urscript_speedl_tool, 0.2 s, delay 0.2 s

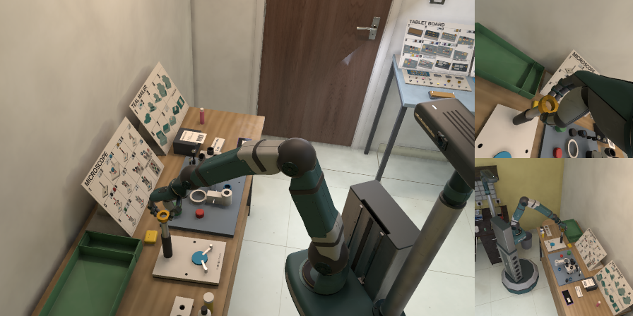R -210 1071 919, 1 100 0, -91 1 41, 36, tips 16 20 124, 24 72 125, 7 71 125. Base. Camera 1321, 2 66 75, 100 -4 0

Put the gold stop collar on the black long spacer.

speedl(in_tool([0.000, 0.001, 0.050, -0.01, 0.02, 0.02]), a=5)
rq_move(197)
set_thumb([0.000, 0.000, 0.000])
set_index([0.000, 0.000, 0.000])
set_middle([0.000, 0.000, 0.000])
set_base([0.000, 0.000, 0.00])
